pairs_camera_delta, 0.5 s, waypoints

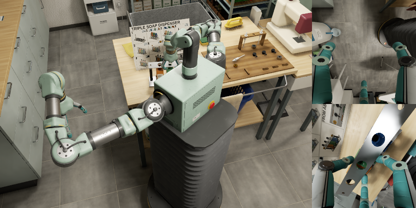R 91 -251 1690, 2 42 91, 6 91 -42, 60, tips 0 -35 146, 33 21 148, -34 21 148. L -392 76 1193, 4 67 74, 73 -53 44, 142, tips 0 82 147, 71 -41 147, -71 -41 147. Base. Camera 1231, -4 -67 -74

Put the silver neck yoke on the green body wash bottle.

R: position x=-1 y=+1 z=+4 rotation rx=-0.9 ry=+0.6 rz=+0.1 grip=-15 thumb thumb_x=+0 thumb_y=+5 thumb_z=-1 index index_x=-1 index_y=-4 index_z=+0 middle middle_x=+1 middle_y=-3 middle_z=+0 | L: position x=+0 y=+0 z=+0
